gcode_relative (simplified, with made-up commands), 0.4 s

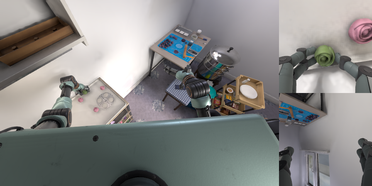R 500 -269 1199, 91 0 -42, 0 100 0, 126, tips 0 -75 146, 12 74 147, -12 74 147. L 538 482 878, 14 8 -99, -48 88 0, 33, tips 0 25 145, 12 -26 146, -12 -24 146. Base. Camera 115 -4 1658, 43 -3 -90, -7 -100 0

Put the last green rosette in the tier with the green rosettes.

T1 G91 G1 X-0.1 Y0.0 Z0.0
T2 G91 G1 X-32.0 Y-10.8 Z48.1 A0.0 B0.1 C-9.0 S18.3
